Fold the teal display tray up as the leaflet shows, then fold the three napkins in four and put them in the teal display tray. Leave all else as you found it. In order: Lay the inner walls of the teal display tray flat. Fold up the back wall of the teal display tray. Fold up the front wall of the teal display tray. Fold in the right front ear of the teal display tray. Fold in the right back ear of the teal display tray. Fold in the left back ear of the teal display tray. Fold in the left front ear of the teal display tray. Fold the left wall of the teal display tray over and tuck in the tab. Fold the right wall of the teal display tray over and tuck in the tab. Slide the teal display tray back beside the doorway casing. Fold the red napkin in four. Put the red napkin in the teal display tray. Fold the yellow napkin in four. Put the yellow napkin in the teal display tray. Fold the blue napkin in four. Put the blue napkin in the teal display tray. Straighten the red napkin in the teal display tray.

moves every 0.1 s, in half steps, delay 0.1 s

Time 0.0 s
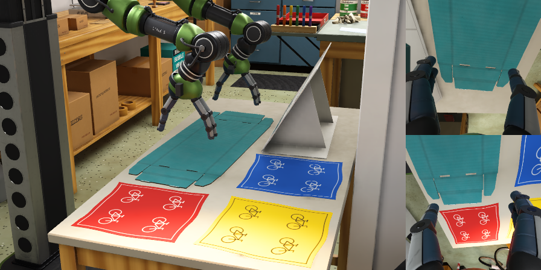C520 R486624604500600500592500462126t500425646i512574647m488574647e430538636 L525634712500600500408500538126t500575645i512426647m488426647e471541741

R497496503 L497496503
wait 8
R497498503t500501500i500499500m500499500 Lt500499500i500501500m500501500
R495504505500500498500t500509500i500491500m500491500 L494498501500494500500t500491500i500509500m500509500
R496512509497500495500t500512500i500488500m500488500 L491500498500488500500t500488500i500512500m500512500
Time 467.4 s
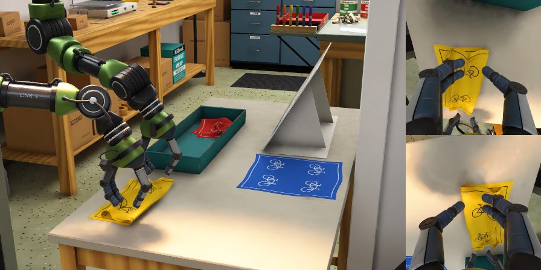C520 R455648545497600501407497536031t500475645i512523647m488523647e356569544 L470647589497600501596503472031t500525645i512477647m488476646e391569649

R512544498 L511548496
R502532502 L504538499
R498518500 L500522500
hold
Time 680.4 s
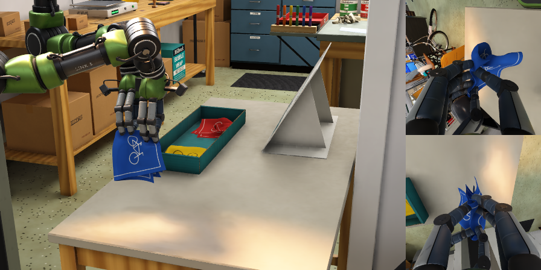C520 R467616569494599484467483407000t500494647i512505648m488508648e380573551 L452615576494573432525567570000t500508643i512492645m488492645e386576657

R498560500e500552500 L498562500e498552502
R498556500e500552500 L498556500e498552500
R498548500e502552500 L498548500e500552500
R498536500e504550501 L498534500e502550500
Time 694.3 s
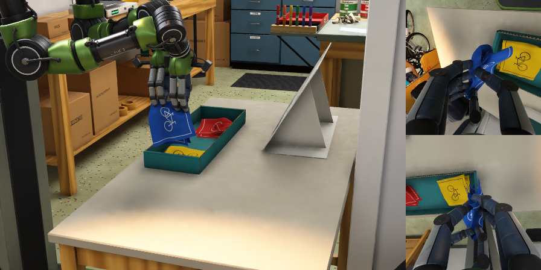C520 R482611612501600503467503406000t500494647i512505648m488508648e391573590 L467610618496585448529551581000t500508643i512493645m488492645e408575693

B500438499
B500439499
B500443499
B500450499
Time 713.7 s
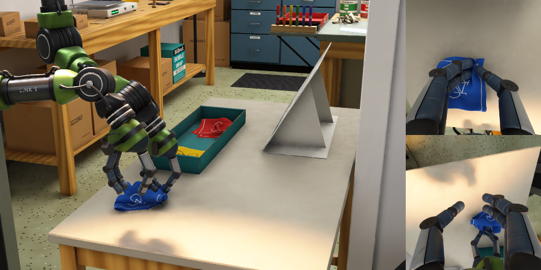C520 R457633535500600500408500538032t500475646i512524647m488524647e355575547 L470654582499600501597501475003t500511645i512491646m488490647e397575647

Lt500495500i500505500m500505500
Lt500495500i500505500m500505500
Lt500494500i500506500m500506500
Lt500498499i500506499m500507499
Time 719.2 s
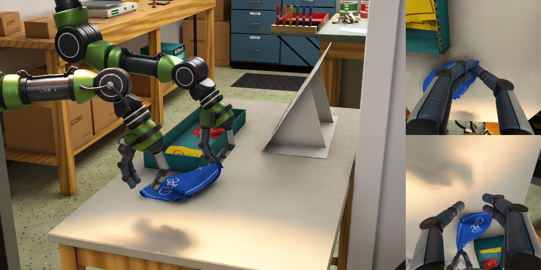C520 R463636547496599510408492539032t500475646i512524647m488524647e363574547 L505643599498600494595500469000t500507647i512496647m488495648e411572643

R518506529507500503500 L500498498498488500500
R524506540509500504500 L498498498498484500500
R529508547509500506500 L498498498498482500500
R530510551511500506500 L498498498498480500500
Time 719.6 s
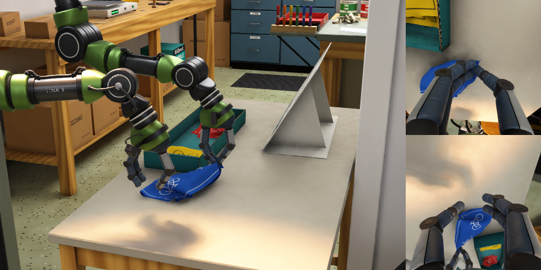C520 R466637552493599514408488538032t500475646i512524647m488524647e367574547 L505643599498600493597500475000t500507647i512496647m488495648e412572642

R530510551511500506500 L498498498498484500500
R530510551511502506500 L498498500498488500500
R528514550511502506500
R526520550509502504500
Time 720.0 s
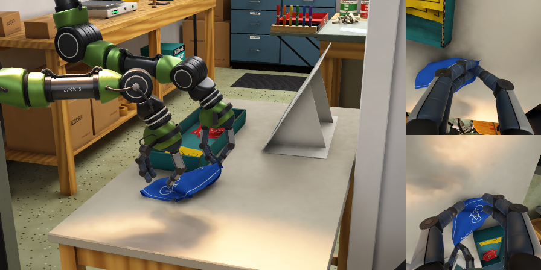C520 R472639561489597520409482538032t500475646i512524647m488524647e375573548 L505643598499600492599500484000t500507647i512496647m488495648e411572642

R523528545507500503500 L498498500500498500500
R517538537
R511548528
R508552519
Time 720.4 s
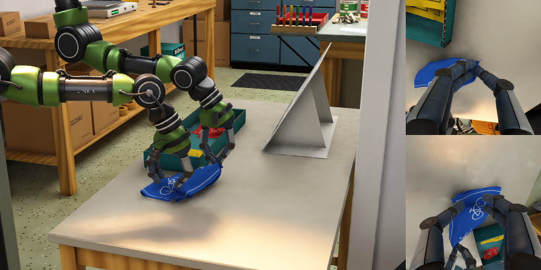C520 R476646570487596524410479537032t500475646i512524647m488524647e383571551 L505643599499600492599500485000t500507647i512496647m488495648e411573642

R502546510
R501534504
R498518500
hold
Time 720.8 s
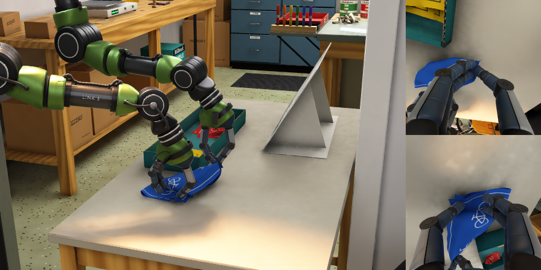C520 R477652571487596524410479537032t500475646i512524647m488524647e385570551 L505643599499600492599500485000t500507647i512496647m488495648e411573642

hold
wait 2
L501500504
L503502507500498500500
L507502515502496500500
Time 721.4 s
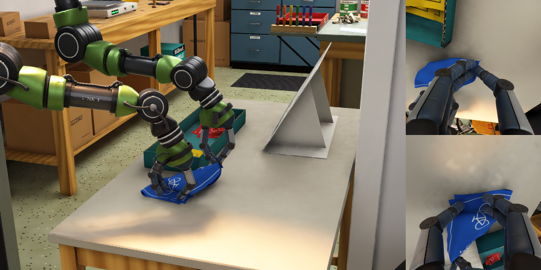C520 R477653571488596524410479537032t500475646i512524647m488524647e386570551 L506643599499600492599500486000t500507647i512496647m488495648e411572642

L510504521504494499500
L511504524504494499500
L511506524504492499500
L511506524504492499500
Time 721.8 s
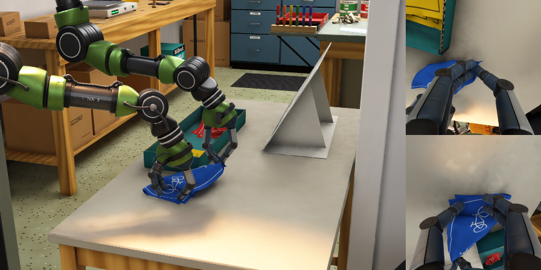C520 R477653571488596524410479537032t500475646i512524647m488524647e386570551 L508644603499600494599500489000t500507647i512496647m488495648e412572642

L513506524504492499500
L513504526504494499500
L513504524504494499500
L508504521504494499500
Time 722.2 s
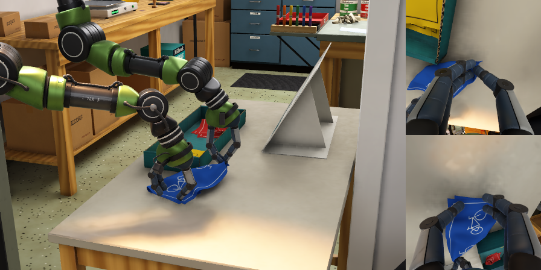C520 R477653571488596524410479537032t500475646i512524647m488524647e386570551 L510645607499600496600500493000t500507647i512496647m488495648e414572642

L507504515
hold
hold
hold
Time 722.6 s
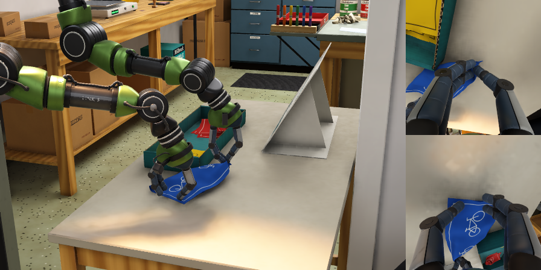C520 R477653571488596524410479537032t500475646i512524647m488524647e386570551 L511646609500600497600500495000t500507647i512496647m488495648e415572642

hold
R503500493 L502498491
R510500486 L507498484
R514498479 L512498479
R516498477 L512500479
R516498477 L514498479
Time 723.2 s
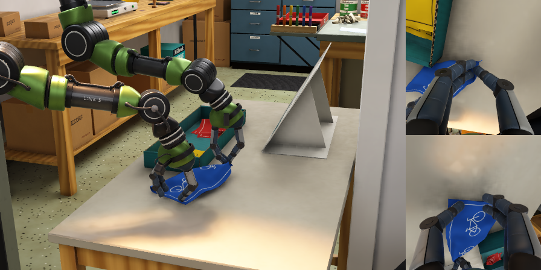C520 R478653569487596524410479537032t500475646i512524647m488524647e387569551 L512646607500600497600500495000t500507647i512496647m488495648e416571641

R514500477 L512498477
R512500477 L512496477
R512500475 L512496477
R512500477 L514496477
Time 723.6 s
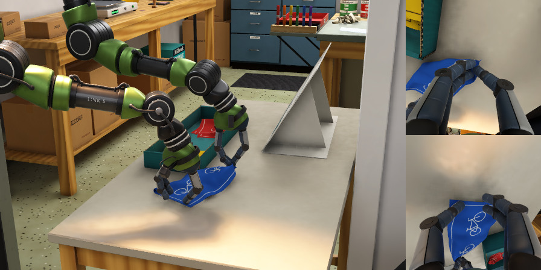C520 R481653565488596524410479537032t500475646i512524647m488524647e390568550 L515646603500600497600500495000t500507647i512496647m488495648e421570639

R512500477 L514498477
R514500477t500499500 L514498477
R512502477 L512500479
R509500484
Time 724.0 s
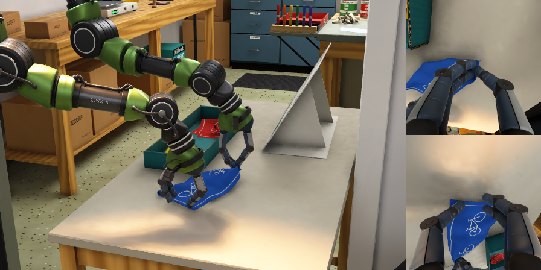C520 R484653561488596524410479537031t500476645i512524647m488524647e393567549 L518646599499600497600500495000t500507647i512496647m488495648e425568636

R502500491t500498500 L503498493
hold
Rt500497500
hold
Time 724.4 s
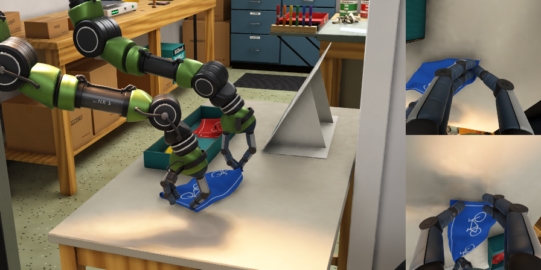C520 R485653559488596524410479537032t500475645i512524647m488524647e394567549 L519646598500600497600500495000t500507647i512496647m488495648e426568636

hold
R498496500t500498501
R500492500
R502488502494506499500
R505486505489514496500t500501500
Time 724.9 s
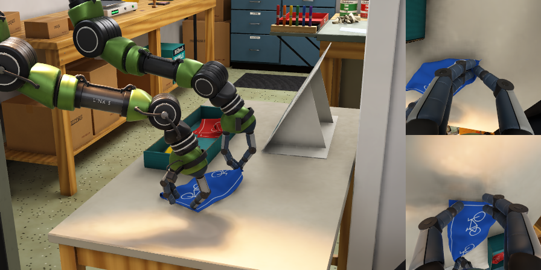C520 R485653559488596524410479537034t500473646i512524647m488524647e394567549 L519646598500600497600500495000t500507647i512496647m488495648e426568636

R507490507483522495500
R510494508480526493500
R513496506478528494500
R514496508478528494500
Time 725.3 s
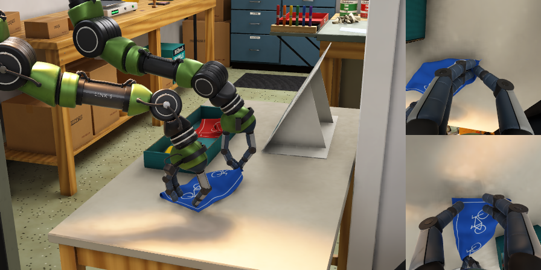C520 R487651560494599514416487552033t500474646i512524647m488524647e394567551 L519646598500600497600500495000t500507647i512496647m488495648e425568636

R514498508478528494500
R514500508478526494500
R509508506485520495500
R505516503489512498500
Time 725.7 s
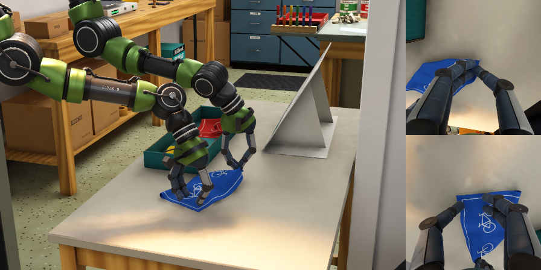C520 R490652561499600503425497566033t500474646i512524647m488524647e397565555 L519646598500600497600500495000t500507647i512496647m488495648e425568636

R500518502
R498514500
R498508500
hold
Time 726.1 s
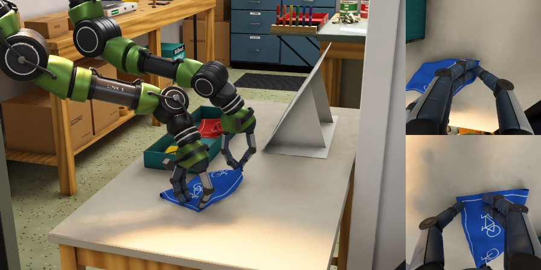C520 R490654561499600501426498567033t500475645i512524647m488524647e400563556 L519646598500600497600500495000t500507647i512496647m488495648e425568636

hold
Ri500499500
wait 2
R498502498502500500500
R498500498502500502500
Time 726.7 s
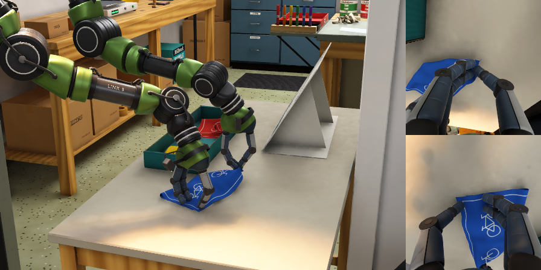C520 R490654561499600501426499567032t500475645i512524647m488524647e400563556 L519646598500600497600500495000t500507647i512496647m488495648e426568636

hold
Ri500500499
hold
hold
Ri500500501
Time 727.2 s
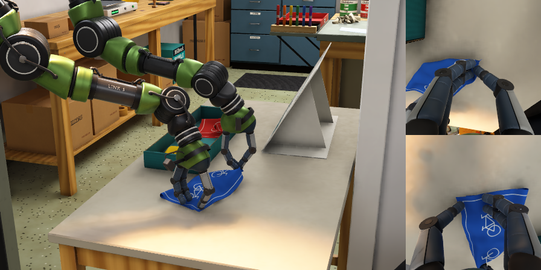C520 R490654561498600501426498568032t500475645i512524646m488524647e401563556 L519646598500600497600500495000t500507647i512496647m488495648e426568636

Rt500505500i500497501m500495500
hold
Ri500495500m500495500
Rt500505500i500494500m500495500
Rm500495500
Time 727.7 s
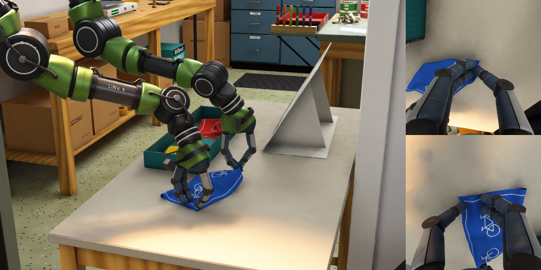C520 R490654561498600502426497567022t500480645i512519647m488519647e401563556 L519646598500600497600500495000t500507647i512496647m488495648e425568636

Rt500504500i500495500m500495500
Rt500504500i500494500m500495500
Rt500504500m500495500
Rt500505500i500495500m500495500
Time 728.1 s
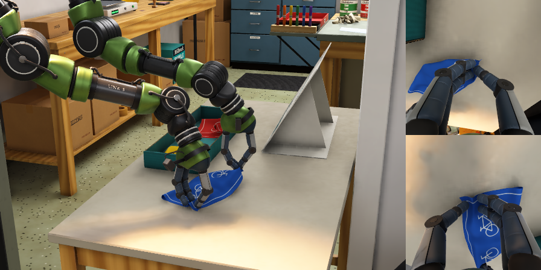C520 R490654561498600502426497567013t500484645i512514647m488514647e401563556 L519646598500600497600500495000t500507647i512496647m488495648e425568636

Rt500505500i500494500m500495500
Rt500505500m500494500
Rt500505500i500494500m500494500
Rt500505500i500494500m500494500
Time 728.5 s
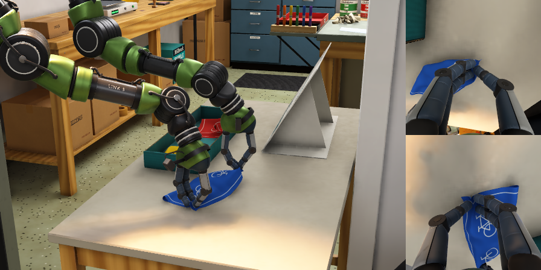C520 R490654561498600502426497567002t500490645i512509647m488509647e401563556 L519646598500600497600500495000t500507647i512496647m488495648e426568636

Rt500505500i500494500m500494500
Rt500502499i500493499m500493499
Rt500505498i500496498m500495498
Rt500509496i500493496m500492496
Rt500512495i500491496m500491496
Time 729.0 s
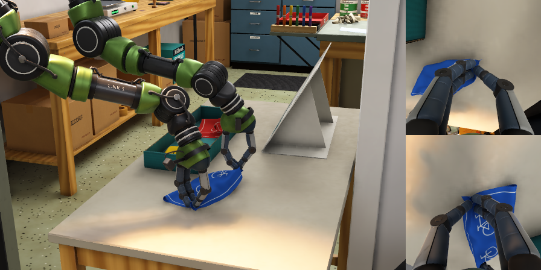C520 R490654561498600502426497567000t500490646i512506647m488507648e401563556 L519646598500600497600500495000t500507647i512496647m488495648e426568636

hold
hold
R496492499
R496482499
R496470499
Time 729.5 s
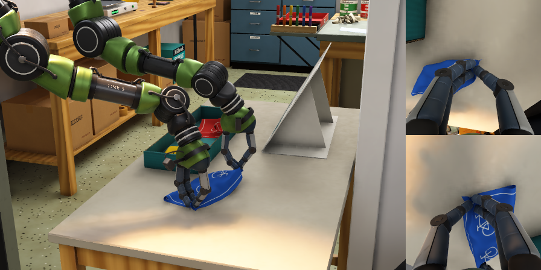C520 R490654561498600502426497567000t500490646i512505648m488506648e400563556 L519646598500600497600500495000t500507647i512496647m488495648e426568636

R498460500
R498454500
R498456500
R498468500
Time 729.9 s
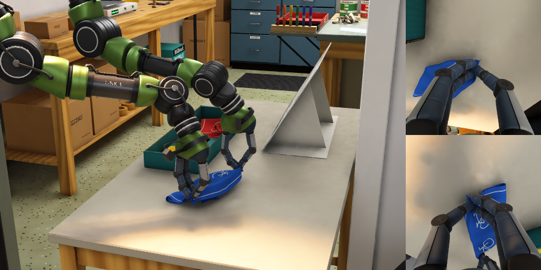C520 R490646561498600502426497567000t500492646i512505647m488504647e397565555 L519646598500600497600500495000t500507647i512496647m488495648e425568636

hold
hold
hold
hold
